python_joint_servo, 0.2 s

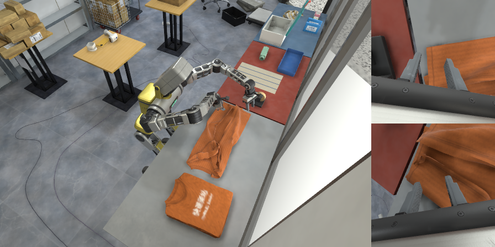R joints 113 -17 -108 83 -93 43 76, 385 260 99, 31 49 -81, 58 -78 -25, 45. L joints 102 52 -103 74 -84 73 -4, 577 349 90, 27 -6 -96, -42 -90 -7, 45. Torso joints 284. Base. Camera 622 -901 1391, -26 55 -80, 90 43 1
right.servo_j([1.965, -0.300, -1.885, 1.442, -1.615, 0.750, 1.324])
right.gripper.move(0.045)
left.servo_j([1.785, 0.911, -1.806, 1.294, -1.473, 1.266, -0.072])
left.gripper.move(0.045)
torso.move(0.284)
base.move(0.000, 0.000, 0.000)

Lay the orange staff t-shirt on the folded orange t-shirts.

right.servo_j([1.959, -0.320, -1.919, 1.433, -1.706, 0.685, 1.272])
left.servo_j([1.779, 0.926, -1.806, 1.315, -1.488, 1.237, 0.027])
